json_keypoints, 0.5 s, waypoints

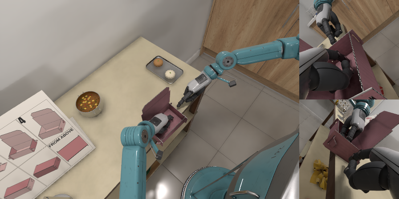R 457 -155 829, 11 27 -96, 34 89 30, 0, tips 32 78 95, 30 114 120, 5 40 64. L 458 33 822, 1 -10 -100, -15 98 -10, 0, tips 32 -78 94, 29 -110 121, 6 -41 64. Base. Camera 291 232 1511, 38 -34 -86, -74 -67 -5
{"right": {"points": [443.8, -187.9, 944.0, 453.5, -163.9, 826.5, 460.2, -146.0, 832.4], "thumb": [32.1, 78.0, 94.6], "index": [30.5, 113.8, 119.6], "middle": [5.4, 40.3, 63.7]}, "left": {"points": [456.9, 44.7, 941.7, 456.4, 42.8, 821.3, 459.3, 23.1, 823.3], "thumb": [32.4, -78.4, 94.2], "index": [28.7, -110.2, 120.7], "middle": [5.9, -40.7, 63.5]}, "base": [0.0, 0.0, 0.000]}

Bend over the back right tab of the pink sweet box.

{"right": {"points": [486.3, -170.7, 946.5, 495.1, -151.2, 828.0, 502.3, -133.3, 833.2], "thumb": [32.2, 78.1, 94.4], "index": [29.4, 110.7, 121.0], "middle": [5.4, 40.3, 63.6]}, "left": {"points": [456.5, 44.2, 930.7, 455.1, 48.0, 810.3, 458.0, 28.2, 811.3], "thumb": [33.3, -78.0, 94.0], "index": [26.8, -93.2, 125.7]}, "base": [0.1, 0.1, 0.000]}
